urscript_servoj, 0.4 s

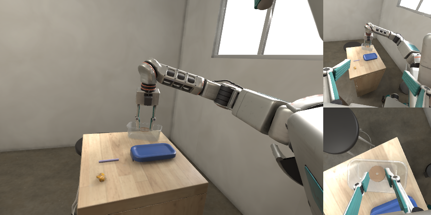R joints 121 57 -82 82 -142 127 37, 694 -496 58, 7 -12 -99, -85 -53 0, 49. L joints 138 39 -46 123 -91 82 5, 409 19 420, 25 -83 -50, -96 -27 -2, 144. Torso joints 116. Camera 339 196 355, 36 -90 -25, -91 -40 10
servoj([2.1126, 0.9935, -1.4274, 1.4343, -2.4858, 2.2121, 0.6419]) # right
rq_move(169) # right
servoj([2.4075, 0.6892, -0.7985, 2.1533, -1.5912, 1.4366, 0.0953]) # left
rq_move(0) # left
set_torso([0.116])

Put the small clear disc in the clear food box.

servoj([2.0299, 1.0064, -1.4006, 1.4595, -2.4744, 2.1376, 0.7011]) # right
rq_move(149) # right
